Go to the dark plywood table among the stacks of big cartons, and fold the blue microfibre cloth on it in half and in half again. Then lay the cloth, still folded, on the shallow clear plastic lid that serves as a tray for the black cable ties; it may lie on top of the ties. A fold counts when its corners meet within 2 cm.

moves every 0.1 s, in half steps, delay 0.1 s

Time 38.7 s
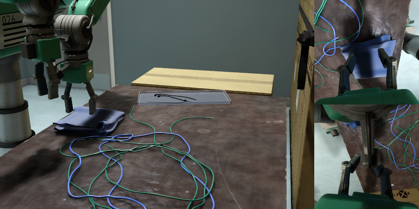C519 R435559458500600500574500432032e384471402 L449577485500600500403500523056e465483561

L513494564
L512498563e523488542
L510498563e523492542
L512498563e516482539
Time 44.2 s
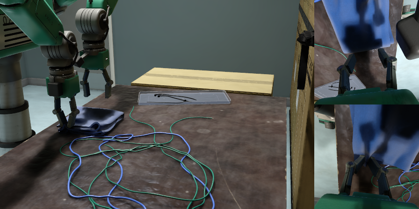C519 R438587483500600500595500467009e418481420 L455577512500600500403500523056e472473580

R495502515e509512503
R497518508
R499516504
hold
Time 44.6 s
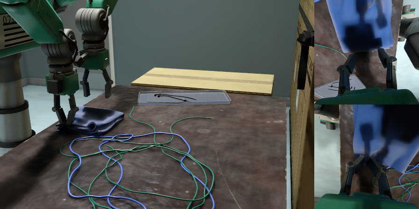C519 R438589485500600500595500468009e420483421 L455577513500600500403500523056e472473580

hold
hold
R499498502500500500521
hold
hold
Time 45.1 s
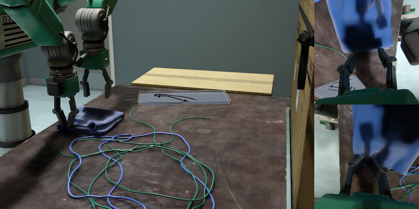C519 R438589485500600500595500467010e420483421 L455577513500600500403500523056e472473580

hold
hold
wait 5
R497494501
R500474500
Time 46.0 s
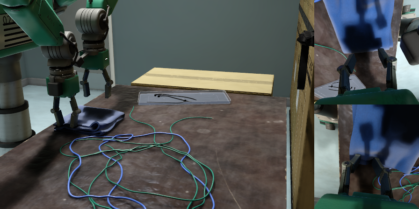C519 R438589485500600500595500467030e420483421 L455577513500600500403500523056e472473580

R501454498
R503448497
R501454498
R500472500
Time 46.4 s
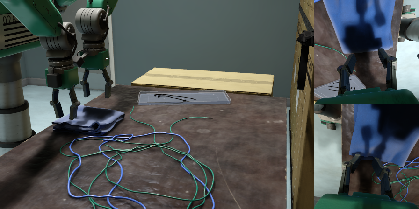C519 R438580484500600500595500467030e415476419 L455577513500600500403500523056e472473580

hold
hold
hold
hold
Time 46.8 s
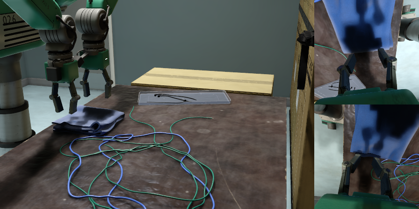C519 R438578484500600500595500467030e415476419 L455577513500600500403500523056e472473580

R495514509500500500493e511518500
R493532514e523528508
R493540514e527530514
R494538511e523526512
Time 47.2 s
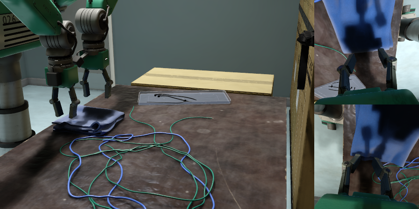C519 R437584486500600500595500468023e419480421 L455577512500600500403500523056e472473580

R495532507e517526506
R497524503e512522502
R499512502e506514500
hold
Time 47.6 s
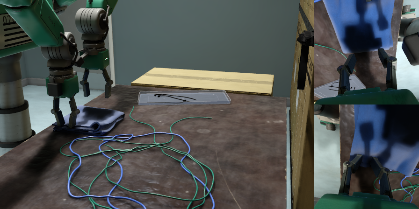C519 R437590486500600500595500467023e421484422 L455577513500600500403500523056e472473580

hold
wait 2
R499500502500500500490
R499500502500500500490
R499500502500500500490
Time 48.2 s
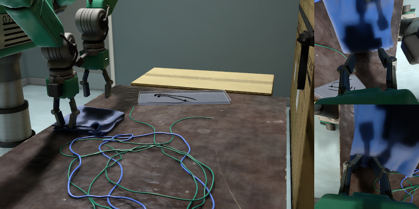C519 R437590486500600500595500467017e421484422 L455577513500600500403500523056e472473580

R499500504500500500492
R497500503500500500493
R497498501500498500493
R499498502500498500493
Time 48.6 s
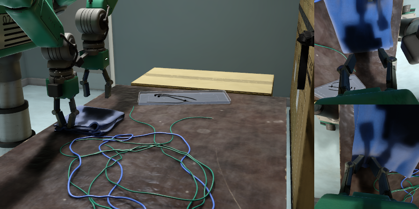C519 R437590486500600500595500468006e421484422 L455577513500600500403500523056e472473580

hold
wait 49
R499490502
R500480500
R502480494
